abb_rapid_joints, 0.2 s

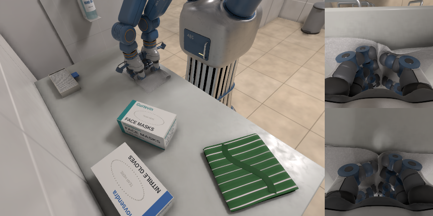R joints -26 78 -29 69 13 48 95, 546 -29 19, -9 -1 -100, 4 -100 1, 2, tips 0 -12 110, 15 13 112, -16 12 113. L joints -11 67 12 97 -66 34 -12, 463 -34 19, 9 -1 -100, -3 100 -1, 1, tips 0 12 110, 15 -12 112, -15 -9 113. Torso joints 303. Camera 855 579 537, -38 -54 -75, -76 64 -8
T_ROB_R: MoveAbsJ [-26.3,77.9,-28.8,68.6,13.3,47.9,95.3], vmax, fine, tool0;
T_ROB_R: g_MoveTo 1.6;
T_ROB_R: Set_thumb [0.0,-12.0,109.7];
T_ROB_R: Set_index [14.6,12.8,112.2];
T_ROB_R: Set_middle [-15.6,11.7,112.7];
T_ROB_L: MoveAbsJ [-11.1,67.2,11.7,97.4,-65.6,34.3,-12.0], vmax, fine, tool0;
T_ROB_L: g_MoveTo 0.5;
T_ROB_L: Set_thumb [0.0,12.3,109.8];
T_ROB_L: Set_index [14.5,-12.2,111.7];
T_ROB_L: Set_middle [-15.4,-9.4,112.8];
Set_torso [303.1];

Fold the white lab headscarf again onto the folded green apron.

T_ROB_R: MoveAbsJ [-26.1,78.2,-28.9,68.1,13.3,48.3,95.3], vmax, fine, tool0;
T_ROB_R: g_MoveTo 0.0;
T_ROB_R: Set_thumb [0.0,-5.8,107.9];
T_ROB_R: Set_index [15.5,8.9,111.1];
T_ROB_R: Set_middle [-15.6,7.4,110.0];
T_ROB_L: MoveAbsJ [-11.2,67.2,11.6,97.6,-65.7,34.2,-11.8], vmax, fine, tool0;
T_ROB_L: g_MoveTo 0.0;
T_ROB_L: Set_thumb [0.0,6.8,107.0];
T_ROB_L: Set_index [15.3,-9.9,110.7];
T_ROB_L: Set_middle [-15.4,-3.4,109.9];
